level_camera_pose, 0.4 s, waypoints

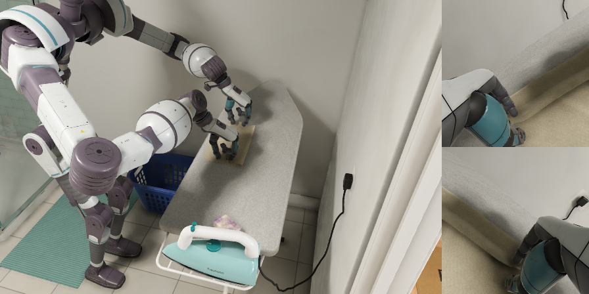R 25 852 1119, 0 100 0, 99 0 -16, 12, tips 21 36 153, 23 82 155, 9 54 91. L 86 853 1362, 0 100 0, -97 0 25, 12, tips 22 -36 153, 23 -82 154, 9 -55 93. Camera 1755, 1 59 81, 100 -1 0
R506713530500600500599500484012t500500500i500500500m500500500 L522713590500600500403500525012t500500500i500500500m500500500

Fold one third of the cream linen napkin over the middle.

R503707531500600500599500484011t500501500i500499500m500500502 L518707591500600500403500525011t500499500i500502500m500500499
